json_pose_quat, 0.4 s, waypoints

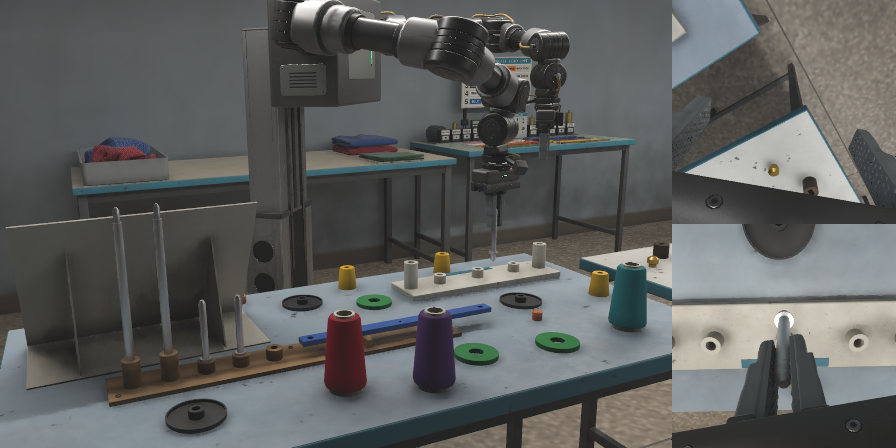R 490 -141 164, 0 0 -100, -57 -82 0, 11. L 573 263 273, 0 0 -100, 0 100 0, 110. Camera 649 -1589 485, -34 91 -22, 94 35 -2
{"right": {"position": [0.490, -0.141, 0.164], "rotation": [0.001, 0.954, -0.300, -0.001], "gripper": 0.011}, "left": {"position": [0.573, 0.263, 0.273], "rotation": [0.000, 0.000, -1.000, 0.000], "gripper": 0.110}}

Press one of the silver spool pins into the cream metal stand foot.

{"right": {"position": [0.522, -0.055, 0.154], "rotation": [0.001, 0.973, -0.229, -0.001], "gripper": 0.000}, "left": {"position": [0.573, 0.262, 0.273]}}
